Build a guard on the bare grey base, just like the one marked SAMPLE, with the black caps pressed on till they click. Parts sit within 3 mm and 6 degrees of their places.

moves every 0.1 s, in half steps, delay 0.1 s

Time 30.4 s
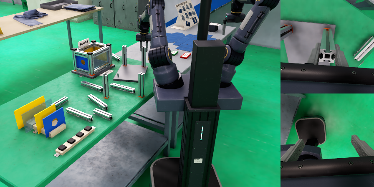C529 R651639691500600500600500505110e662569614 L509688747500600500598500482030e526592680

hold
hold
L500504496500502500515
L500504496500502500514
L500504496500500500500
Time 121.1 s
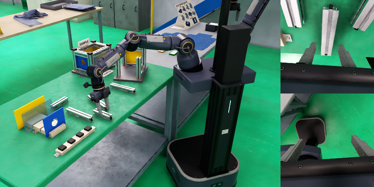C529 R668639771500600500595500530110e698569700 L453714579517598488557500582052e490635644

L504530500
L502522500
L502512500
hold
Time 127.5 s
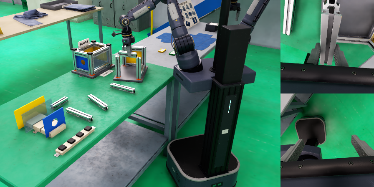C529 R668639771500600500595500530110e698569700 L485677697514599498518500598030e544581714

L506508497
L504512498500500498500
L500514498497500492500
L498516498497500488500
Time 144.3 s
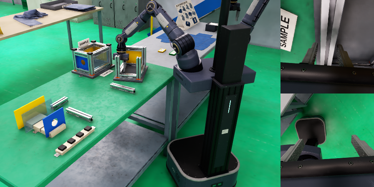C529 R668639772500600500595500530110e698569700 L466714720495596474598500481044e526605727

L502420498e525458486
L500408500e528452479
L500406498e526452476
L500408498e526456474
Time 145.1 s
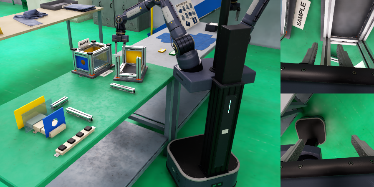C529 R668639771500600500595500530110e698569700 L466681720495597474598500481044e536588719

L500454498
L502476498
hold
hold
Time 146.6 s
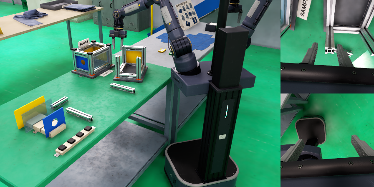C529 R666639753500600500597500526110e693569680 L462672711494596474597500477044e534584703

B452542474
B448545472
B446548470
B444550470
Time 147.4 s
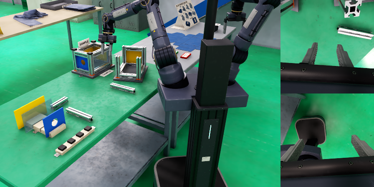C529 R653639694500600500600500510110e668569618 L445672686490597476592500461044e514584667

B451543473
B455539476
B460534479
B464531481
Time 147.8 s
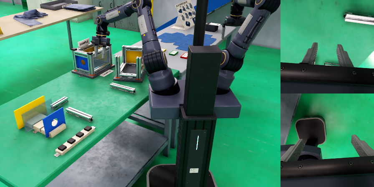C529 R642639665500600500600500502110e650569586 L434672674488597477589500454044e501585648

B470526484
B477520487
B484514491
B491508495
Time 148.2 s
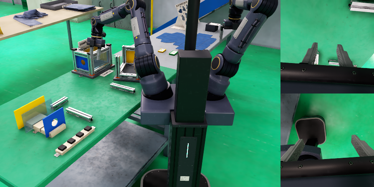C529 R636639650500600500600500497110e641569573 L429672668487597477587500450044e495585640

hold
hold
hold
hold
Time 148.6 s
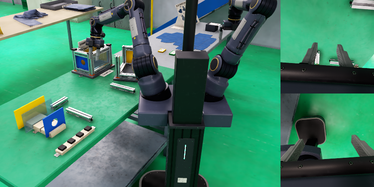C529 R635639649500600500600500497110e640569572 L428672668487596477586500450044e494585640

hold
L492490483500500500486
L483484465
L467490441
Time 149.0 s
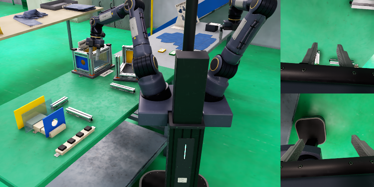C529 R636639649500600500600500497110e640569571 L427671666487596477586500450044e494583638

L455502422
L448510406
L448512404500502500500e468490473
L445514400e466494475
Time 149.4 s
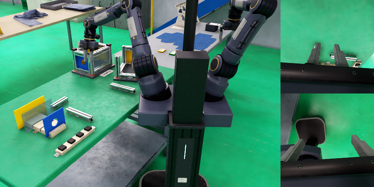C529 R635639649500600500600500497110e640569572 L418672650487596477586500450030e487580631

L445514402e464498475
L443512401e460498473
L445512402e460502475
L445512400
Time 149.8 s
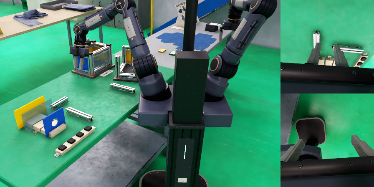C529 R635639649500600500600500497110e640569572 L408675633487597477586500449030e481580627

L445514402500502502500
L445512402
L445512402
L445512400
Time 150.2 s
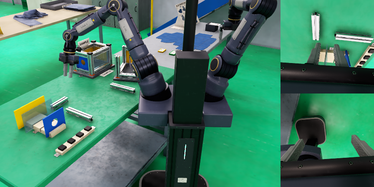C529 R635639649500600500600500497110e640569572 L395678610486596477586500448030e469582621

L448514404498502500500e448526484
L445514402e444530483
L446512404e444532477
L445512402e443534469
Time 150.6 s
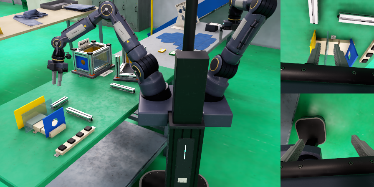C529 R635639649500600500600500497110e640569572 L383681590486596477585499447030e457588616

L447514402500502502500e445538465
L447514402e444540461
L447512402e444544457
L450512408e446546455
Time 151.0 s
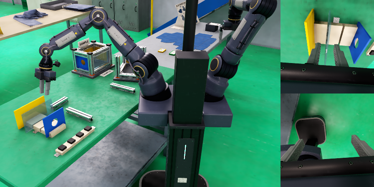C529 R635639649500600500600500497110e640569572 L374684573486596477585500447030e448595611

L455516418e452548456
L467520439
L481522462
L492514483
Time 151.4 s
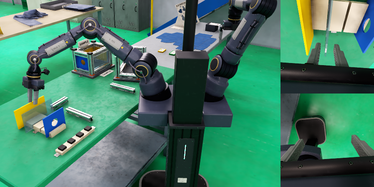C529 R635639649500600500600500497110e640569572 L364688556486596477585500447030e438604602

hold
hold
hold
hold
L502498500
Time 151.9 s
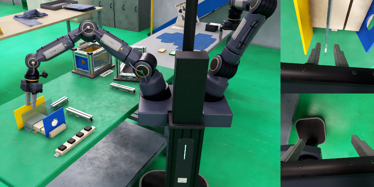C529 R635639649500600500600500497110e640569572 L363690554485596477585500447030e437606600

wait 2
L502512502
L500528502500502500500
L500542502
L500542500
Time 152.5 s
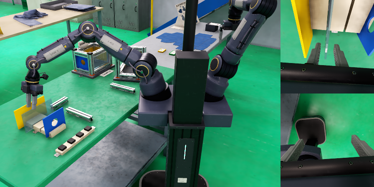C529 R635639649500600500600500497110e640569572 L363694555485596477584500446030e436607601

L502536500
L502526498
L502514500
L502502500500500500500
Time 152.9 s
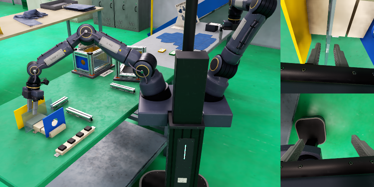C529 R635639649500600500600500497110e640569572 L363701554485596477584500446030e434611600

hold
L502496500500500500470
L502498500
hold
hold
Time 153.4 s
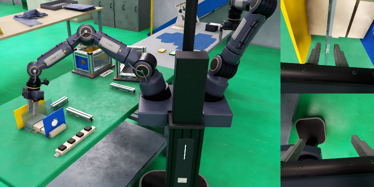C529 R635639649500600500600500497110e640569572 L363701555485596477584500446030e434611600

hold
hold
hold
hold
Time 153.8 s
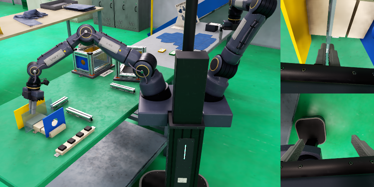C529 R635639649500600500600500497110e640569572 L363701555485596477584500446006e434611600

L502496500
L502482500
L502464500
L504446500
L506436501
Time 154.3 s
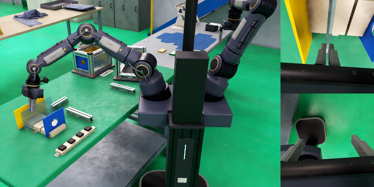C529 R635639649500600500600500497110e640569572 L363697555485596477584500446006e435610600

L517434511e525462514
L528440522
L532458525
L528472520500498500500
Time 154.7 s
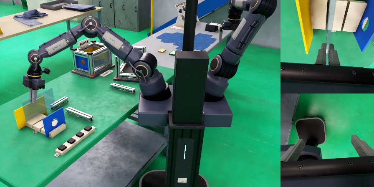C529 R635639649500600500600500497110e640569572 L366685558485596477584500446006e440602603

L517488511
hold
hold
hold
L502496500
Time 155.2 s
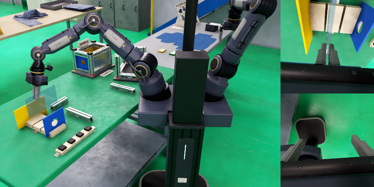C529 R635639649500600500600500497110e640569572 L369683560485596476585500447006e444598605

L506494501
L517488513
L534482525500498500500
L556476543500496500500
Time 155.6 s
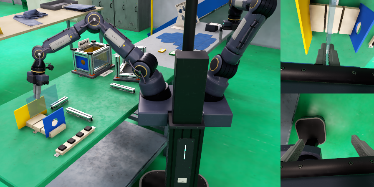C529 R635639649500600500600500497110e640569572 L371682562485596476585500447006e445596605

L573474558
L582476567502494498500
L586480569502492498500
L589480573500492498500e579446509
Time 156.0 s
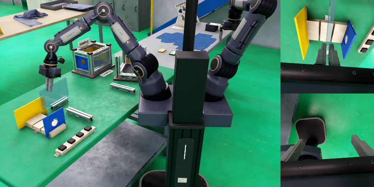C529 R635639649500600500600500497110e640569572 L385677574486596476587500450006e457585609

L591480574500494500500e580450499
L589482575500494500500e577452485
L587482573500492498500e568456456
L587482575500492498500e553458417
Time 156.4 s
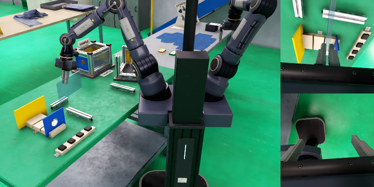C529 R635639649500600500600500497110e640569572 L405673591487596475589500454006e477572606

L587482575502492498500e530468385
L585482577502492500500
L583482577500492500500
L581482577500494500500
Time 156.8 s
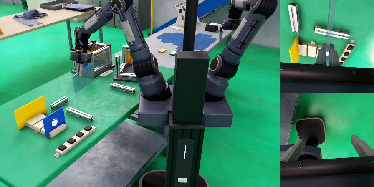C529 R636639649500600500600500497110e640569572 L420670605488596475591500458006e480568588

L579480579500494498500
L582480583500492498500
L580482583500492500500
L578482584502494500500
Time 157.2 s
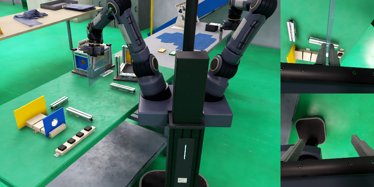C529 R635639649500600500600500497110e640569572 L439666624490596474593500463006e479568582

L576482584502494498500
L576482586502494498500
L574484586500494500500
L572482588500492500500
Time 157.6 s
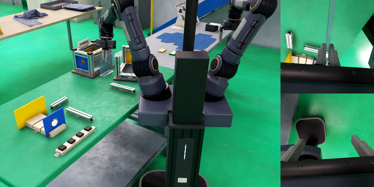C529 R635639649500600500600500497110e640569572 L452663639491596474594500467006e482567590

L568482586500492500500
L568482588502494500500
L568482588502494500500
L568482588502494498500
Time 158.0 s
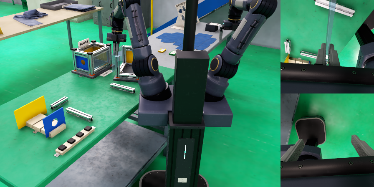C529 R636639649500600500600500497110e640569572 L466660658492596473596500471006e490567605

L566482589502494498500
L564482593502494500500
L562484591500492500500e551528574
L562484591500492500500
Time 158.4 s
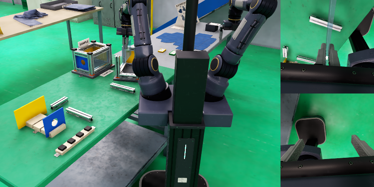C529 R636639649500600500600500497110e640569572 L480657677493596473597500476006e499571619

L562482591502494500500
L560482591502494500500
L560484591
L560488589500496500500
